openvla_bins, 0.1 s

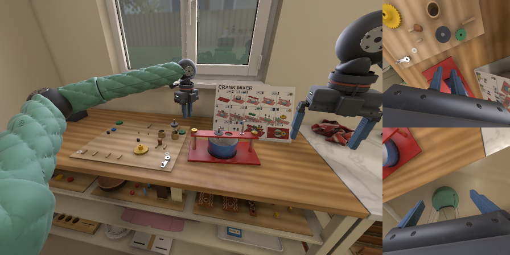R 321 26 371, 0 88 47, 93 17 -33, 110. L -20 -60 736, 1 88 47, 75 -32 58, 20. Base. Camera 462, 0 -88 -48

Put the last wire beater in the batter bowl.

128 128 128 128 128 128 255 116 127 135 128 122 127 46 128 128 128
